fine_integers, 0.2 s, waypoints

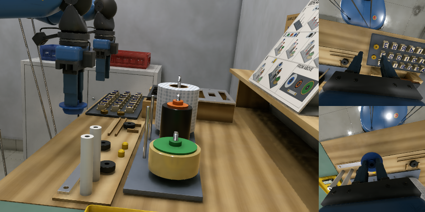R 291 -184 134, 0 0 -100, 0 100 0, 25. L 277 146 142, 0 0 -100, 0 100 0, 52. Base. Camera 525 -860 303, -5 97 -24, 99 7 8
29112,-18443,13444,45,31368,-15,2489,27681,14576,14182,-53,-31402,-5,5158,0,0,0

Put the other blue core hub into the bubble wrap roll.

31520,-16878,16319,50,31398,1,0,27709,14584,14174,-53,-31398,-2,5158,-7,-14,-1
